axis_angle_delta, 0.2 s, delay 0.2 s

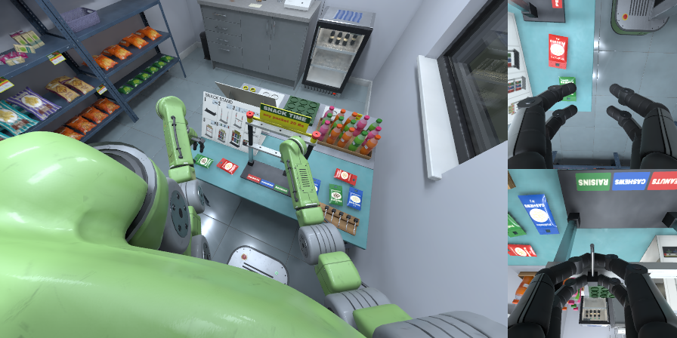R 598 44 218, 45 -2 -89, 0 100 -3, 0, tips 18 -6 143, 18 5 142, -18 13 146, -18 -13 146. L 405 464 288, 0 0 -100, -100 0 0, 45, tips 18 31 146, 18 -30 146, -18 -30 146, -18 30 146. Base. Camera 95 29 920, 47 20 -86, 40 -92 0

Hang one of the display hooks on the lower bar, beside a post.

right position: 0.0 0.0 -0.3; rotation: 0.18 0.97 -0.15 0.1; thumb: 0.0 0.9 -0.5; index: 0.0 -1.4 -0.7; middle: 0.0 -2.4 -1.2; ring: 0.0 2.4 -1.2
left position: 0.0 0.0 0.0; gripper: 4.5; thumb: 0.0 0.0 0.0; index: 0.0 0.0 0.0; middle: 0.0 0.0 0.0; ring: 0.0 -0.1 0.0
base: 0.0 0.0 0.0
